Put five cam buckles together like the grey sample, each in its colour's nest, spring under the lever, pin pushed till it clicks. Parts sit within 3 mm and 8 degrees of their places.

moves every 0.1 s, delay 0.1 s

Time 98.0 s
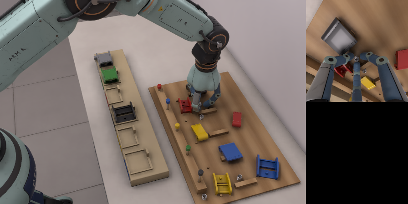C546 R536693432500600500555500416015t500485646i514508647m486508647e469582404

Rt500505500i496498500m504498500
Rt500505500i496498500m504498500
Rt500501499i498499499m502499499
Rt500502498i495497497m504497497
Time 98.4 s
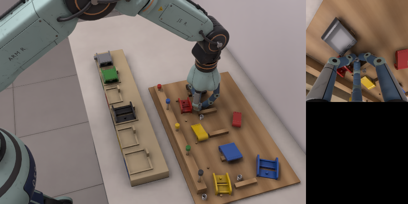C546 R536693432500600500555500416009t500489647i511506647m489507647e469582404

hold
R500499501i496498498m504498498
R499496501i497498498
R499492500
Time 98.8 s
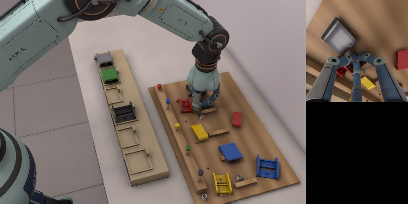C546 R536692432500600500555500416008t500488646i510506646m489506646e469582404

R498487500
R497480500500501500500
R493474499500502500500
R487468496
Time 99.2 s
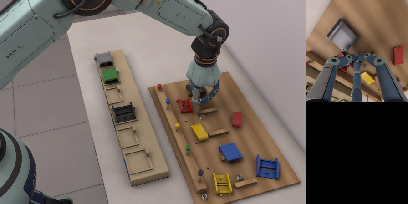C546 R535686432500600500554500416008t500488646i511506646m489506646e466576402

R480469494500502500500
R474475492500504501500
R468484490500505501500
R461491488500506500500
